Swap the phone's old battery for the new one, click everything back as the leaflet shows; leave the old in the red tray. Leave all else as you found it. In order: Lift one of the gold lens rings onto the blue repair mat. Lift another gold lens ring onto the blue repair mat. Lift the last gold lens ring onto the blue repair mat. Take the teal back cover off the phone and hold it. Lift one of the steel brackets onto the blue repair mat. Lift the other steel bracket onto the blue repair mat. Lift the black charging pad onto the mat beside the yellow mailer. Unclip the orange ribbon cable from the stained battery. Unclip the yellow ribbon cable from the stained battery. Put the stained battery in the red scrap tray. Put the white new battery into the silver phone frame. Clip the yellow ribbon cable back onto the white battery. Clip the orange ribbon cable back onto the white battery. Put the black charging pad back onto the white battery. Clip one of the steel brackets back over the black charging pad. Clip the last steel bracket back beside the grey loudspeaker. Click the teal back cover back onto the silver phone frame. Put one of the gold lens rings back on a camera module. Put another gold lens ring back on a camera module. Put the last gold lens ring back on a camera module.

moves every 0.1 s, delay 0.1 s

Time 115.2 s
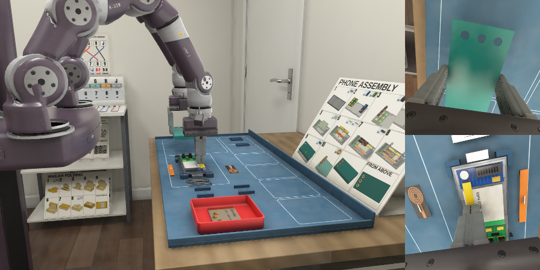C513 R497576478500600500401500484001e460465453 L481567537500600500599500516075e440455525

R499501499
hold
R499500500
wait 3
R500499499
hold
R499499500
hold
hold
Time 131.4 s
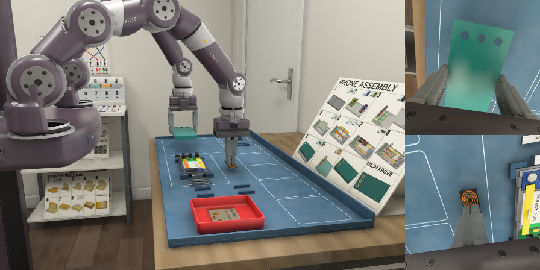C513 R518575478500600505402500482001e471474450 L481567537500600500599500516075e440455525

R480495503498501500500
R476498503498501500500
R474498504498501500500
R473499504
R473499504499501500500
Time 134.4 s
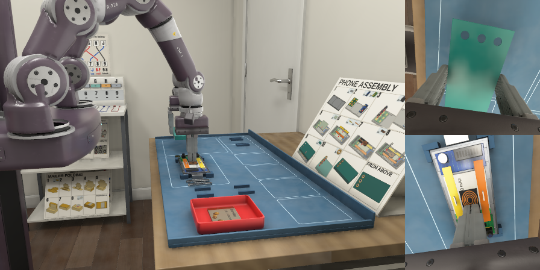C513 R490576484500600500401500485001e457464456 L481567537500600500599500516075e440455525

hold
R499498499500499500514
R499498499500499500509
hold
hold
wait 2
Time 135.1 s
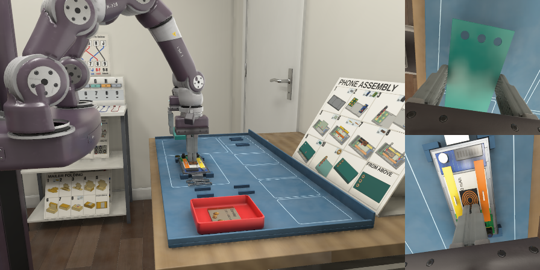C513 R490576484500600500401500484009e457464456 L481567537500600500599500516075e440454525

hold
hold
R501495498
R501491495500500500511
R501492489
R501496483500500500524
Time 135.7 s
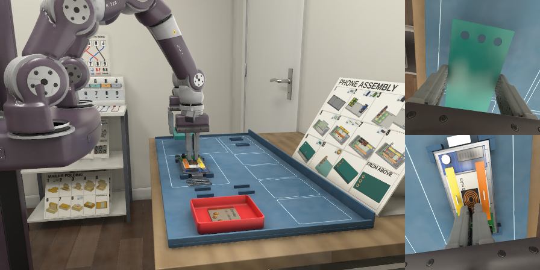C513 R491574483500600500401500484011e456463455 L481567537500600500599500516075e440455525

R502499480
R503500478500500500514
R503500477
R503499476499500500515
R504498476
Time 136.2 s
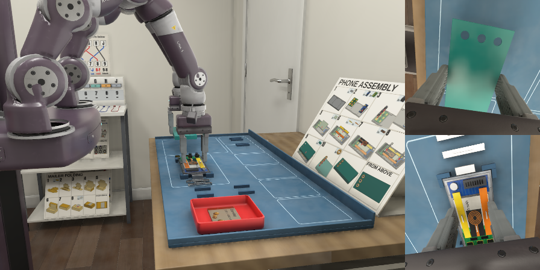C513 R492574473500600500401500484049e457461449 L481567537500600500599500516075e440455525

R503498475500500500506
R503499475
R502499476
R502500477
R503500479
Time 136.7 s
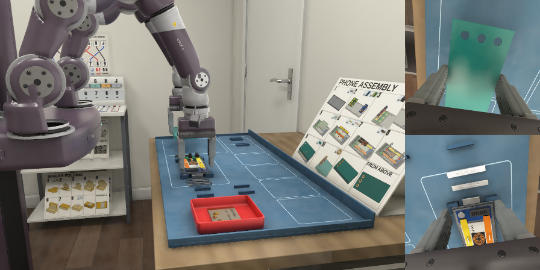C513 R494573459500600500401500484070e459458440 L481567537500600500599500516075e440455525

R502504483
R500508488
R500511493
R500510497
R499506499
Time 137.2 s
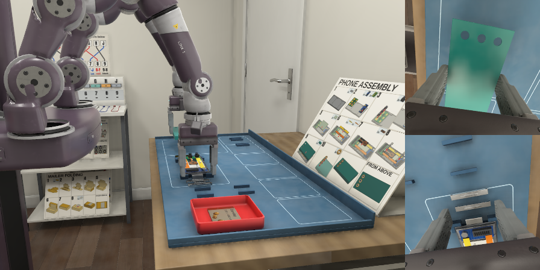C513 R495577452500600500401500484070e461460438 L481567537500600500599500516075e440455525

hold
hold
hold
R500501499500499500500
R499502499500499500503
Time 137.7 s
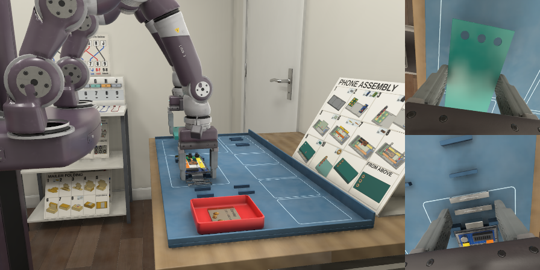C513 R495578452500600500401500484070e462461439 L481567537500600500599500516075e440455525

R499503499
R499504499500500499495
R499503499
R498502499500500500500
hold
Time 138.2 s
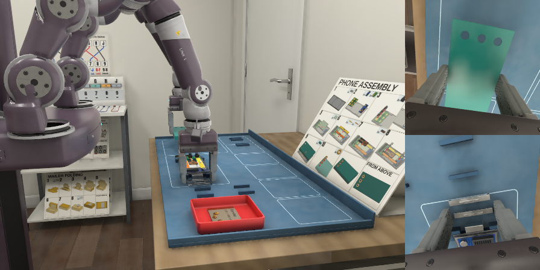C513 R495581452500600500401500483067e463462439 L481567537500600500599500516075e440455525

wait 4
R500500501
R500500501500501500460
R500500501500501500460
R499499500500500500460
R499499500500500500490
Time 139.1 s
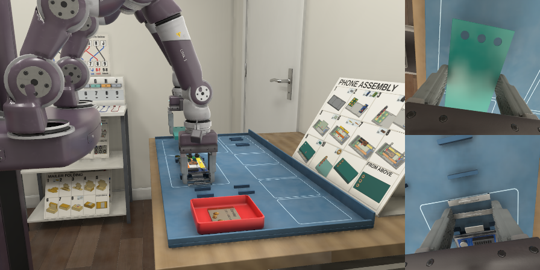C513 R495581452500600500401500484061e463463439 L481567537500600500599500516075e440455525

R499499500500500500490
R499499500500500500490
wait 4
R500494499
R499489500
R499485500
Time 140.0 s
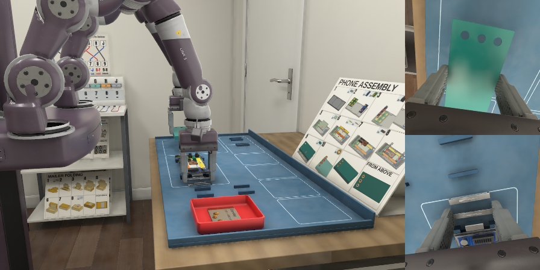C513 R495579452500600500401500484061e463462439 L481567537500600500599500516075e440455525

R499483501
R497487508
R496492516
R495496521
R495497523
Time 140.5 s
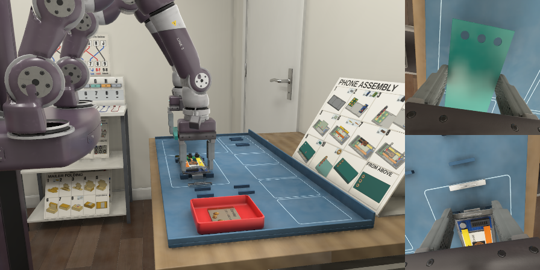C513 R494573458500600499401500484061e458458441 L481567537500600500599500516075e440455525

R495499524
R496500524501499500500
R496500525
R496500526
R496500527
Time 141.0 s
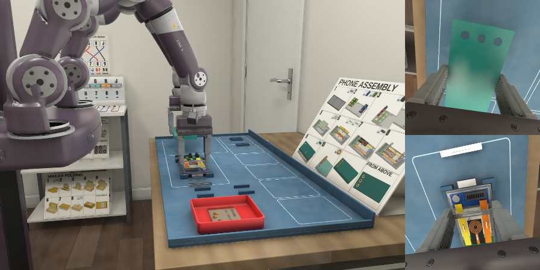C513 R492573470500600499401500483061e457460447 L481567537500600500599500516075e440455525

R495500525
R495498523
R495498522
R495498520
R497500517
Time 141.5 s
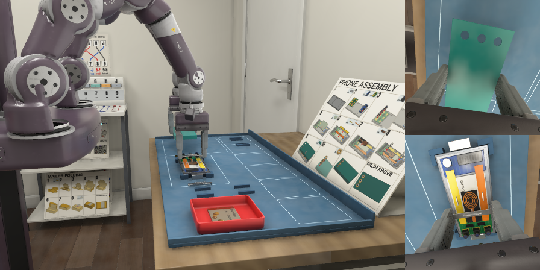C513 R490573483500600499401500483061e456462454 L481567537500600500599500516075e440455525

R497504511
R498507506
R498505502
R499501500
hold
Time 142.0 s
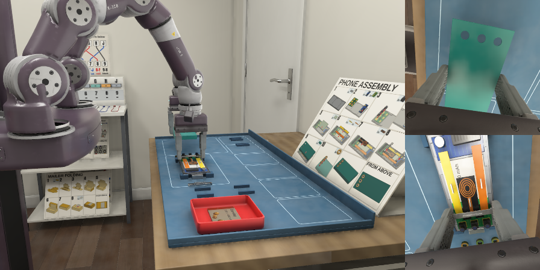C513 R489575488500600500401500483061e456465458 L481567537500600500599500516075e440455525

hold
R500501499
R500502499500499500500
R500502499
R500501499
R500500499
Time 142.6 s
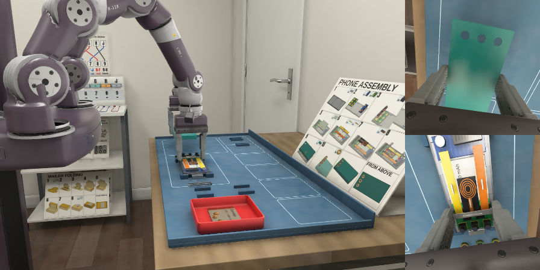C513 R490576488500600500402500482061e456465458 L481567537500600500599500516075e440455525

hold
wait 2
R499500499
R499501499
R499501499
R499502499
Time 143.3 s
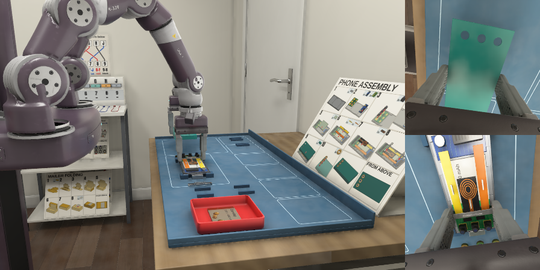C513 R490577488500600500402500482061e456466458 L481567537500600500599500516075e440455525

R500502499
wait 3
R500501498500501500500
R500500498
R500499498
hold
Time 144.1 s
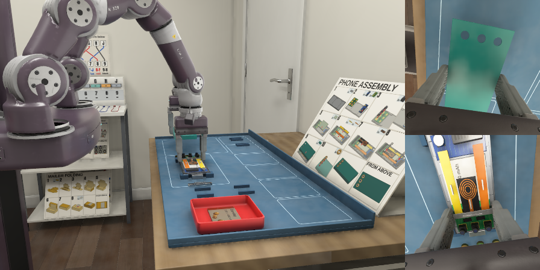C513 R490577488500600500402500482061e457466458 L481567537500600500599500516075e440455525

hold
R499499499500500500515
R499499500500500499505
hold
hold
hold
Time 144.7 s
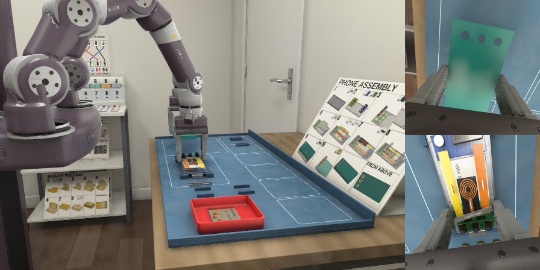C513 R490577488501600500401501483066e456466458 L481567537500600500599500516075e440455525

R499498499
hold
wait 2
R499495499
R500492498500499500490
R500493498500495500500
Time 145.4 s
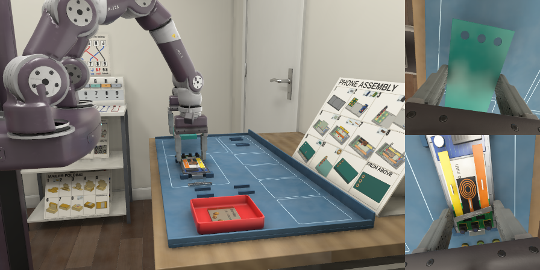C513 R490576488501600500402501483066e456465458 L481567537500600500599500516075e440455525

R500496499500491500487
R500499499500489500500
R499500499500489500492
R498501499500493500500
hold
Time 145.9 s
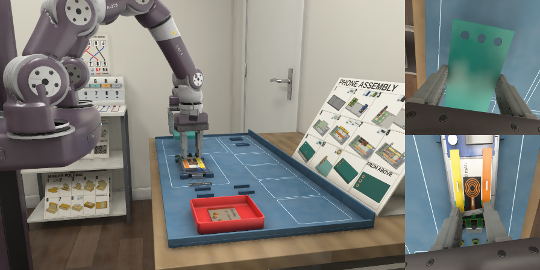C513 R490575488501600500405501468036e456464457 L481567537500600500599500516075e440455525

R499501499
hold
hold
R499499499500500500500
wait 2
R500500499500500500497
R500501499
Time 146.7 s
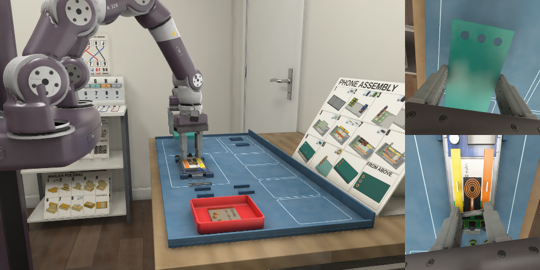C513 R490575488500600500406500466036e456465458 L481567537500600500599500516075e440455525

hold
hold
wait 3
R499499499500500500496
hold
R500499499500500500496
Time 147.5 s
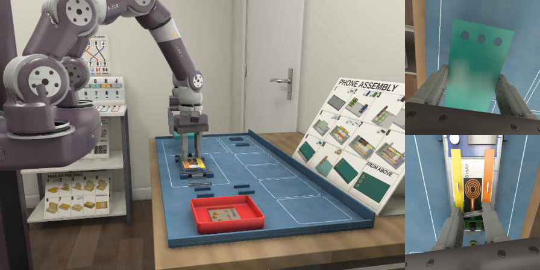C513 R490576488500600500406500466031e456465458 L481567537500600500599500516075e440455525

R500500499500500500496
hold
R499499499
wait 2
R499498499
R499497499500501500500
R499496499500505500500
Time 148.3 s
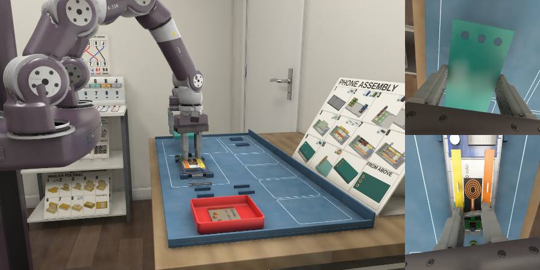C513 R490575487500600499406500466029e456465458 L481567537500600500599500516075e440455525

R499496499500509500500
R499498499500512500500
R499500499500512500500
hold
R500500499501502499500
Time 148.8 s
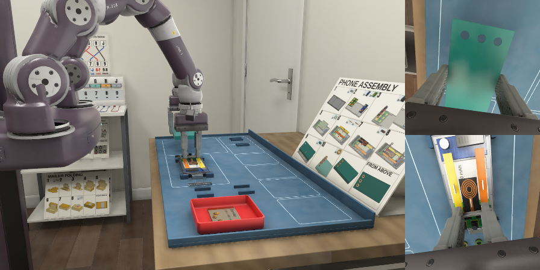C513 R490575487500600499402500482029e456464457 L481567537500600500599500516075e440455525

R500500499
R499500499500500500500
hold
hold
hold
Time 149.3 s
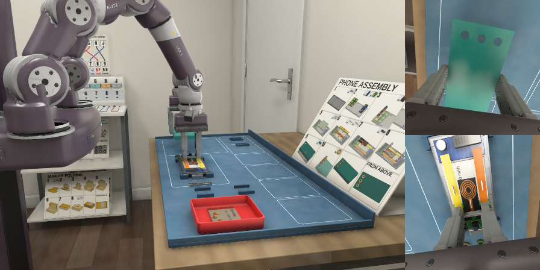C513 R490575487500600500401500483029e456464457 L481567537500600500599500516075e440455525

R500501500
R500502500
R499502500
R499502499
R499503499
R499503499
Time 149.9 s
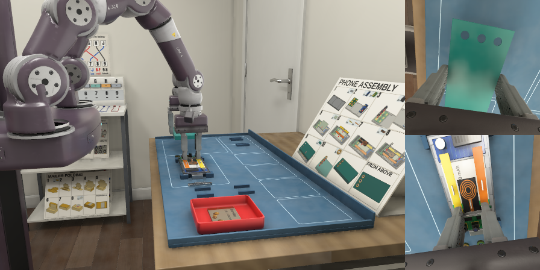C513 R490576487500600500401500483029e456465458 L481567537500600500599500516075e440455525

R500504499
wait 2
R499502499
R499501499
R499500499
hold
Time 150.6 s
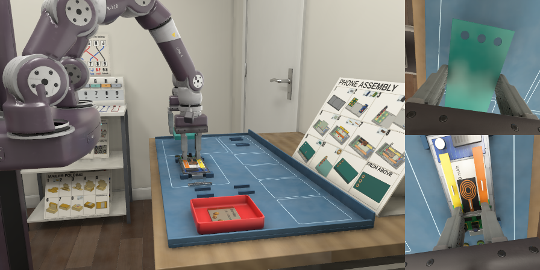C513 R490576487500600500401500483029e456465458 L481567537500600500599500516075e440455525

R499499499
hold
hold
R499499499500500500514
R499499499500500500509
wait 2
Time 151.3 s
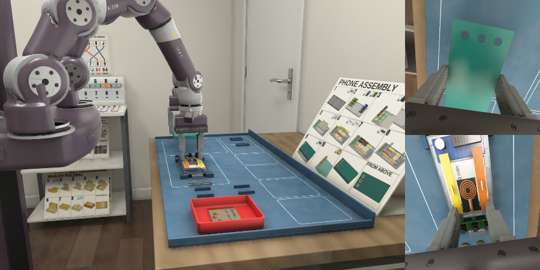C513 R490576487500600500401500483038e456465458 L481567537500600500599500516075e440455525

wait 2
R499495498
R499491496
R500492490
R501495484
R502498480
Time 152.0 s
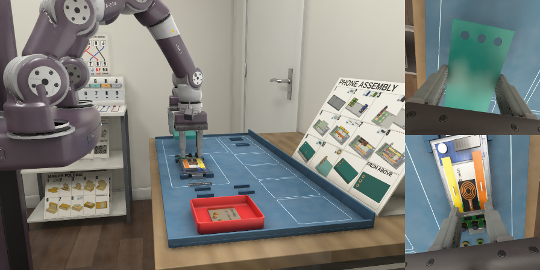C513 R490574486500600500401500483038e455463456 L481567537500600500599500516075e440455525

R503500477
R504500475
R505500473500501500500
R504499473
R503499473
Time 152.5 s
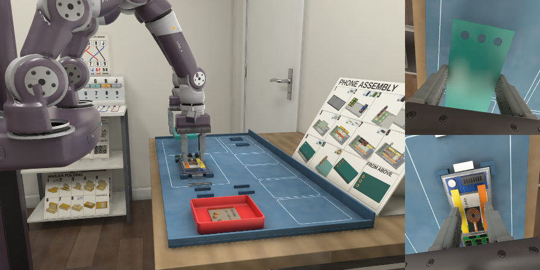C513 R492574472500600500401500484038e457460448 L481567537500600500599500516075e440455525

R503499474
R504499474
R504499473
R504499474
R504498475
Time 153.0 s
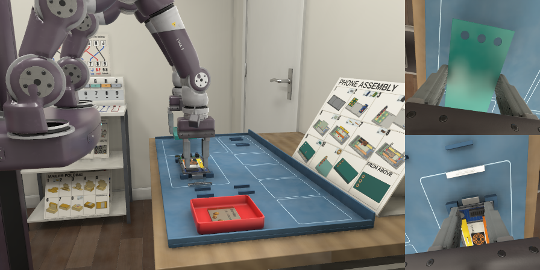C513 R494573460500600500401500484038e458459442 L481567537500600500599500516075e440455525

R503499477
R503502481
R503507486
R502511492
R500512496
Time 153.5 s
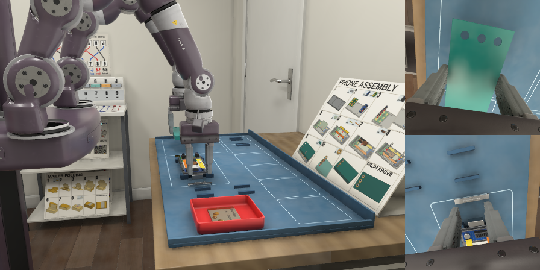C513 R496575448500600500401500484038e461460436 L481567537500600500599500516075e440455525

R499507499
R499502500
hold
hold
R499500500500500500503
R499501500500500500497
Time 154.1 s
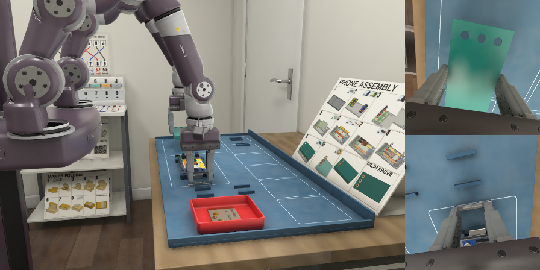C513 R496578448500600500401500484038e462461436 L481567537500600500599500516075e440455525

R498502501
R498502502500500500496
R498502501
R499501500
R499501500
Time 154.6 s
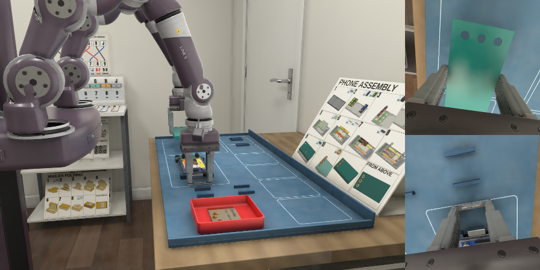C513 R496579449500600500401500484041e463462437 L481567537500600500599500516075e440455525

R499500500500500499497
hold
R499499499500500500500
R499499499
hold
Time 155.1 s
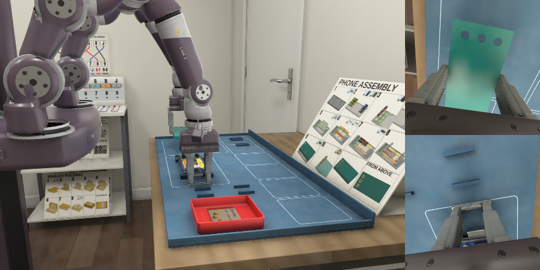C513 R496580449500600500401500484034e463462437 L481567537500600500599500516075e440455525

hold
hold
R499499499
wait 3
R499499499500500500496
hold
R500500499500500500496
R500500500500500500496
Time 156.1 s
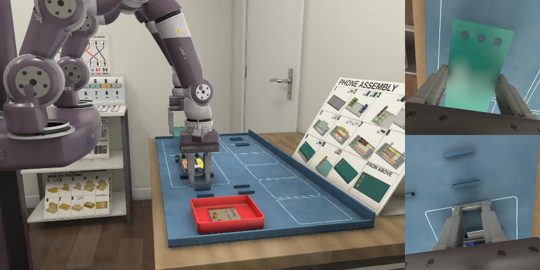C513 R496580448500600500401500484030e463462437 L481567537500600500599500516075e440455525

hold
R499499500500500500496
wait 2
R499494499
R498489499
R498485501
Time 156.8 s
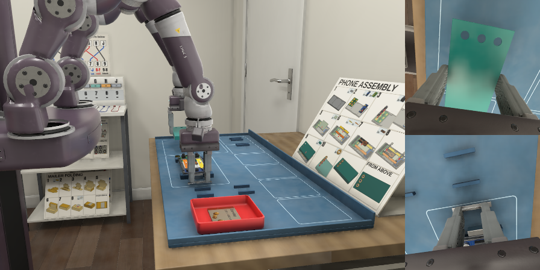C513 R496578448500600500401500484029e462461437 L481567537500600500599500516075e440455525

R498484504
R497489510
R497496517
R497499521
R496499523
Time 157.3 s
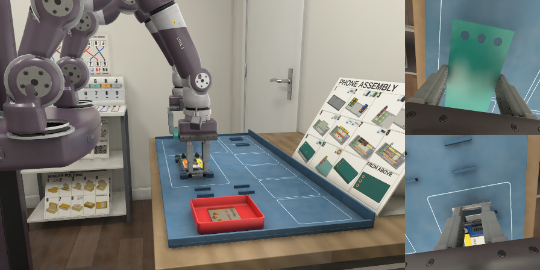C513 R495573454500600499401500484029e459458438 L481567537500600500599500516075e440455525

R495498523
R495498522
R496499520
R496500518
R496503513
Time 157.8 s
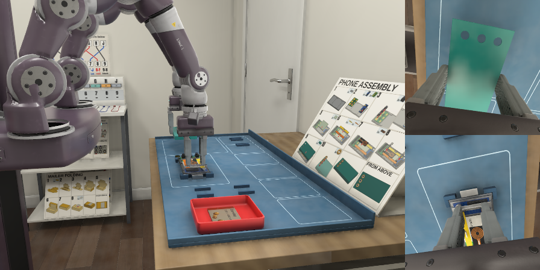C513 R493573466500600499401500484029e458459445 L481567537500600500599500516075e440455525

R498505508
R499504503
hold
hold
hold
hold
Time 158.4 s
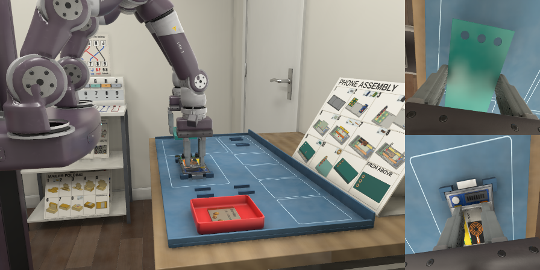C513 R492575469500600500401500484029e458461447 L481567537500600500599500516075e440455525

hold
hold
hold
R500500499
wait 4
R500501500
hold
R500501499
R500502499
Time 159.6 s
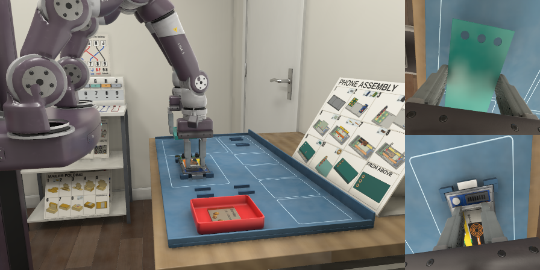C513 R493576469500600500401500484029e458461447 L481567537500600500599500516075e440455525

R499503499
hold
hold
R500501500
R500500500
hold
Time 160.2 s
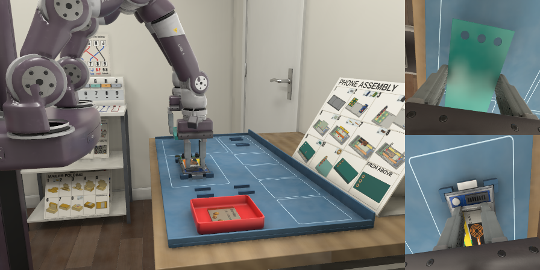C513 R493576469500600499401500484029e459462448 L481567537500600500599500516075e440455525

R499499500
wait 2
R499499500500499500515
R499499500500499500509
hold
R500499499
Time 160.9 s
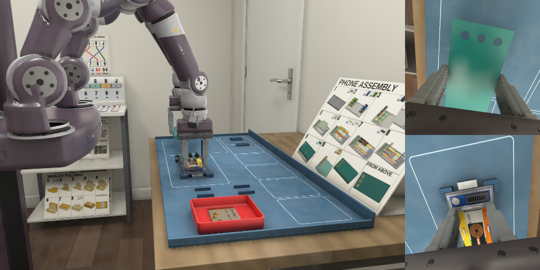C513 R493576469500600499401500483039e458462448 L481567537500600500599500516075e440455525

hold
hold
hold
R499491500
R499482499
